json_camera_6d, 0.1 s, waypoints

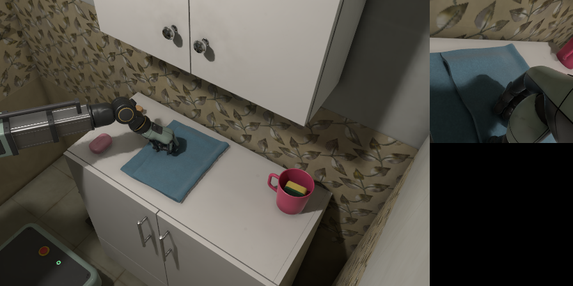R -180 21 1403, -2 65 76, 100 2 1, 31, tips 15 24 125, 24 70 125, 6 70 125, -10 40 66. Camera 1098, 2 -65 -76
{"arm": {"position": [-0.180, 0.021, 1.403], "rotation": [0.013, -0.757, 0.653, 1.000, 0.025, 0.008], "gripper": 0.031, "thumb": [0.015, 0.024, 0.125], "index": [0.024, 0.070, 0.125], "middle": [0.006, 0.070, 0.125], "ring": [-0.010, 0.040, 0.066]}}

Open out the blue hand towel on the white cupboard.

{"arm": {"position": [-0.213, 0.004, 1.418], "rotation": [0.035, -0.772, 0.634, 0.999, 0.038, -0.009], "gripper": 0.033, "thumb": [0.015, 0.023, 0.124], "index": [0.024, 0.071, 0.125], "middle": [0.006, 0.070, 0.126], "ring": [-0.010, 0.040, 0.065]}}
